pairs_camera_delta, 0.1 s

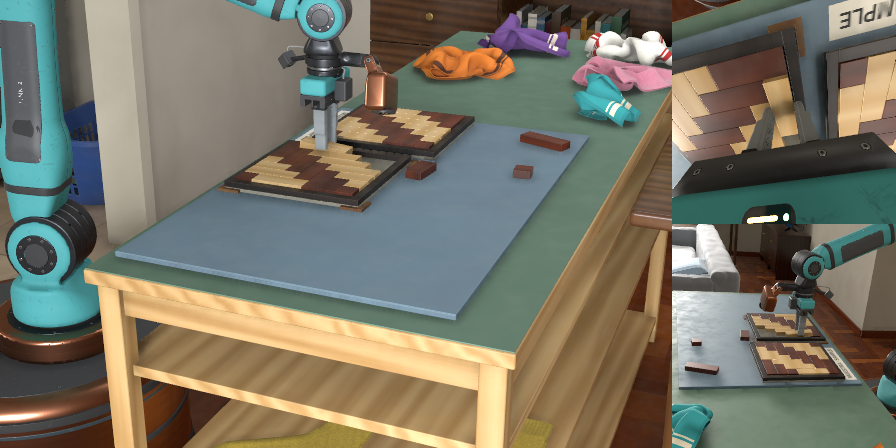R -18 -149 1866, 1 93 38, 40 -35 85, 29. Camera 612, -1 -93 -38

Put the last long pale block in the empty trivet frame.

position x=-1 y=+2 z=+1 rotation rx=-0.1 ry=+0.1 rz=-0.3 grip=-29
